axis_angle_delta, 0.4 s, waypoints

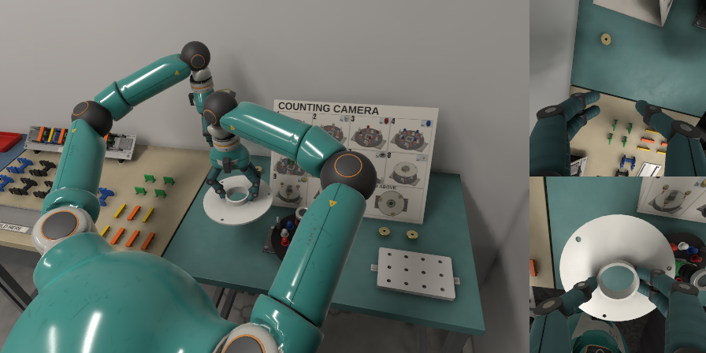R 424 83 164, 0 0 -100, 51 -86 0, 50, tips 0 -35 145, 12 32 146, -12 33 146. L 571 282 181, 0 -1 -100, -85 -53 0, 49, tips 0 34 145, 12 -32 146, -12 -33 146. Base. Camera -59 -406 789, 59 48 -65, 57 -82 -9

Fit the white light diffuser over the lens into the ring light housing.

right position: 5.8 -15.2 -1.3; rotation: -0.02 0.00 1.00 25.4; gripper: 3.6; thumb: 0.0 2.8 -0.9; index: 0.0 -2.2 -0.6; middle: 0.0 -2.3 -0.6
left position: 0.0 0.0 0.0; gripper: 4.9; thumb: 0.0 0.0 0.0; index: 0.0 0.0 0.0; middle: 0.0 0.0 0.0
